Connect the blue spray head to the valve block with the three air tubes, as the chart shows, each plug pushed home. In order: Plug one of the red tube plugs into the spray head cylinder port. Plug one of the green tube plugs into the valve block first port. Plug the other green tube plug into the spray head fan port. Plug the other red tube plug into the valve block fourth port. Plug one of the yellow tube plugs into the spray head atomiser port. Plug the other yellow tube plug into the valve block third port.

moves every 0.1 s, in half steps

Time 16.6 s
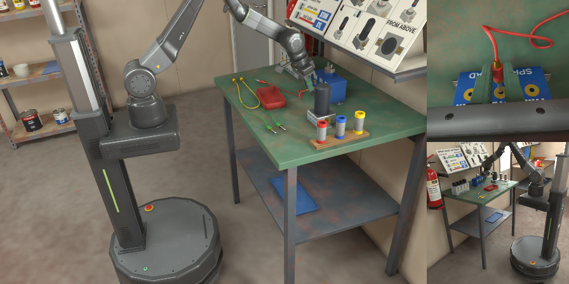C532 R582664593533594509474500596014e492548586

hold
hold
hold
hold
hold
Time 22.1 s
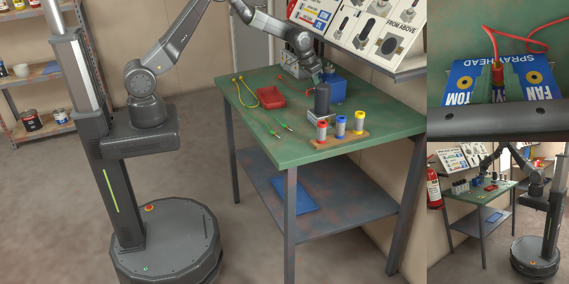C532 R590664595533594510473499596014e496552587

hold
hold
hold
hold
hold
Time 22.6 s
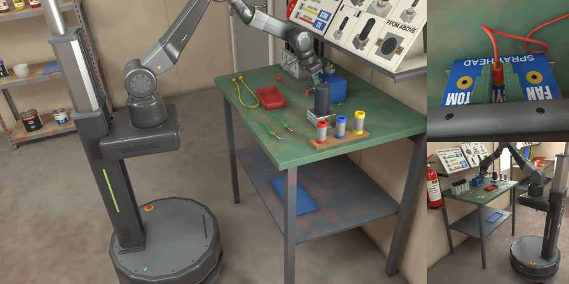C532 R590664595533594510473499596014e496552587

hold
hold
hold
hold
hold
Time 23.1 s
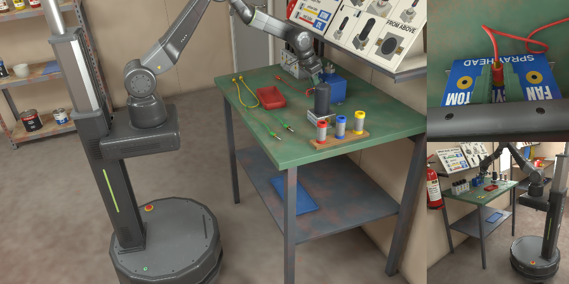C532 R590664595533594510473499596014e496552587

hold
hold
hold
hold
hold
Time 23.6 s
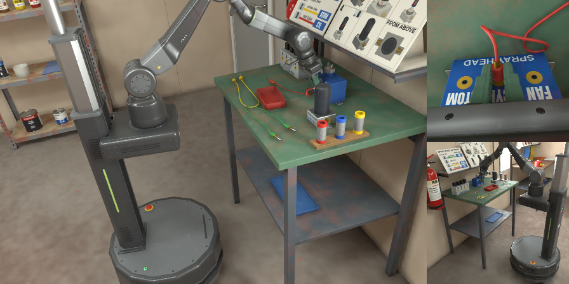C532 R590664595533594510473499596014e496552587

hold
hold
hold
hold
R495498496500500500517
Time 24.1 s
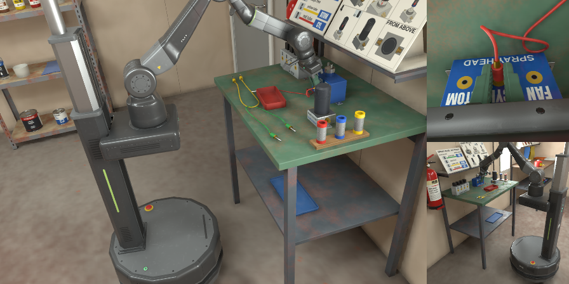C532 R590664595533594510473499596014e496552587

hold
hold
hold
hold
hold
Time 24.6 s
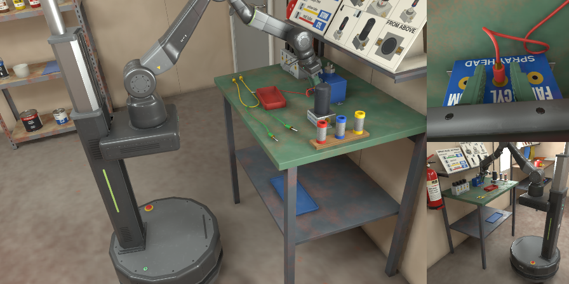C532 R589663594533594510473499596031e496552587

R497498499
R494490499
R489478498
R479460495
R469446494500498500500
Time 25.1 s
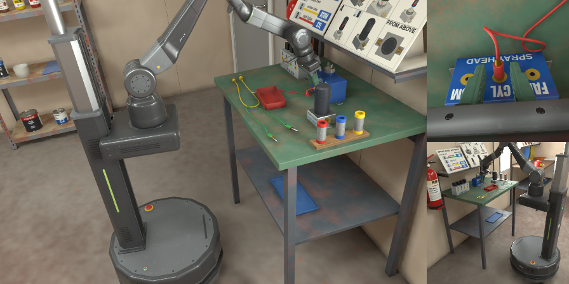C532 R587659594533594510473499596031e493549586

R462450505500486500500
R460460516500474500500
R466474521500468500500
R472482522500468500500
R475488524501468502500
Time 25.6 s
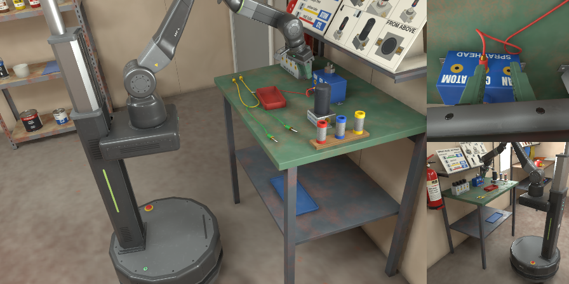C532 R578650598530594516453500588031e485541585

R477488526499466503500
R478492525498466501500
R478496525500466500500
R478498525500468500500
R478498525500468500500
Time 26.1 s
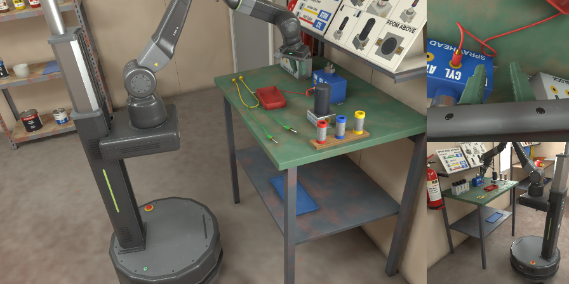C532 R573649605523594524429500570031e483539586

R475498524500466500500
R477498523501466502500
R477498523501468502500
R480500524502468499500
R480500524502466499500
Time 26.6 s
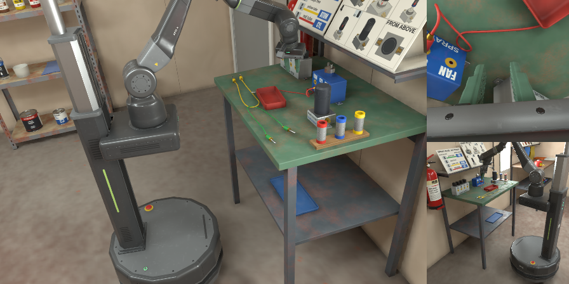C532 R567649611515594530411499545031e482539587

R478500525500466500500
R480500524500468500500
R480500524500468500500
R483500524500466500500
R483500524500466500500
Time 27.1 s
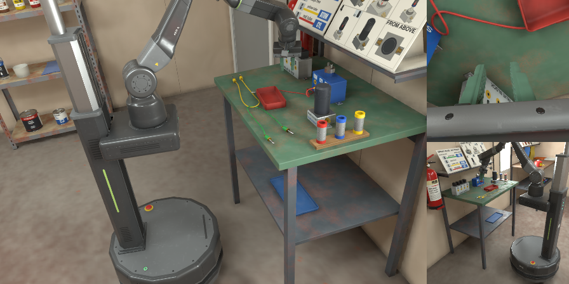C532 R563649618505594533401500515031e483540589

R485502520500470500500
R486500519500472500500
R490500517500476500500
R492500513501482502500
R494500509501488502500
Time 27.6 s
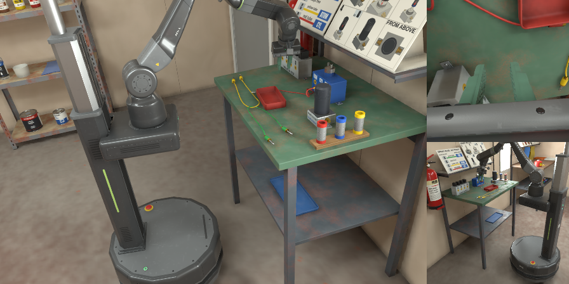C532 R560650623496594533400499491031e485542591

R496500505500494500500
hold
hold
hold
hold
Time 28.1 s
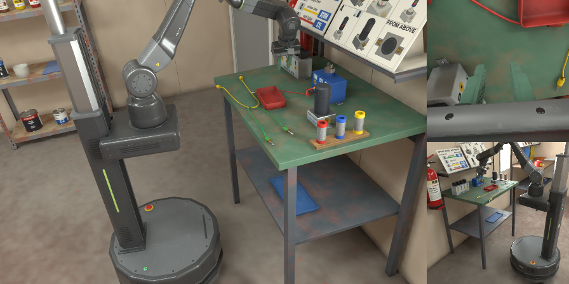C532 R559650624495594533401499489031e485543592

hold
hold
hold
hold
hold
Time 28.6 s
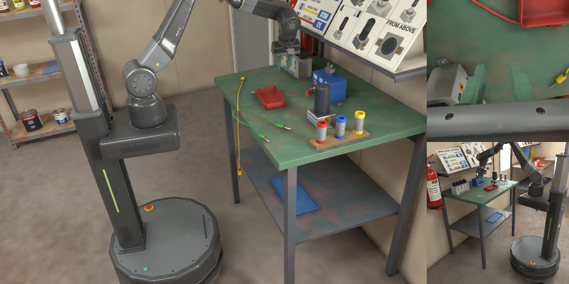C532 R559650624495594533401499489031e485543592

hold
hold
hold
hold
hold
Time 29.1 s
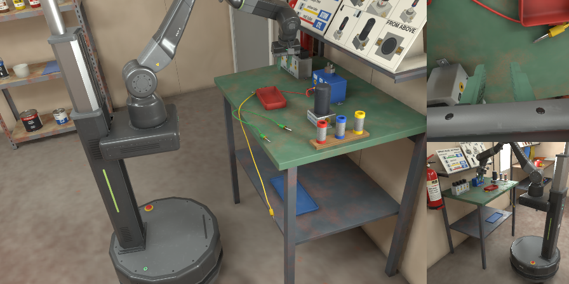C532 R559650624495594533401499489031e485543592

hold
hold
hold
hold
hold
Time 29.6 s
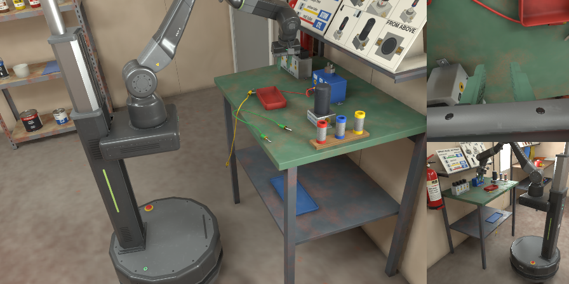C532 R559650624495594533401499489031e485543592

hold
hold
hold
hold
hold
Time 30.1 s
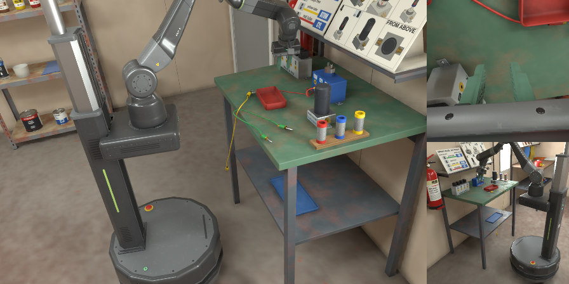C532 R559650624495594533401499489031e485543592

hold
hold
hold
hold
hold
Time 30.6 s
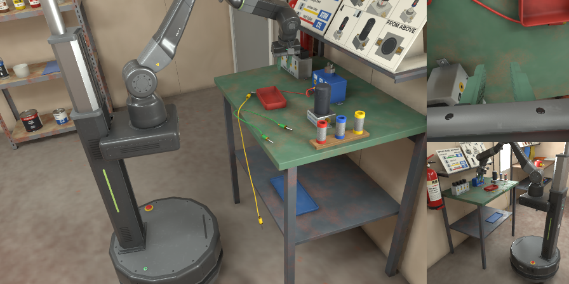C532 R559650624495594533401499489031e485543592

hold
hold
hold
hold
hold
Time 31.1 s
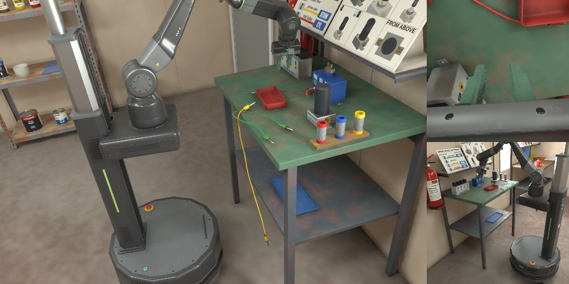C532 R559650624495594533401499489031e485543592

hold
hold
hold
hold
hold
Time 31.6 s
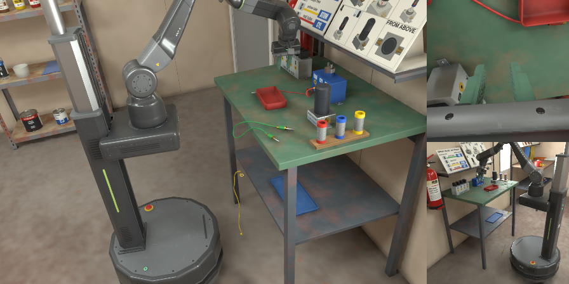C532 R559650624495594533401499489031e485543592

hold
hold
hold
hold
hold
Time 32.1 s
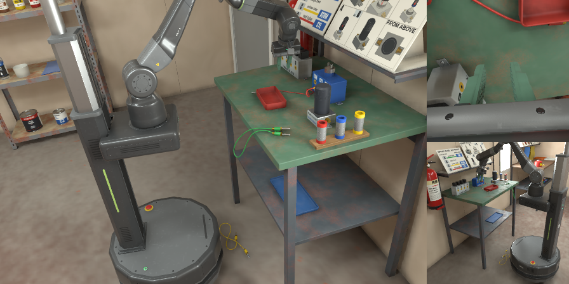C532 R559650624495594533401499489031e485543592

hold
hold
hold
hold
hold
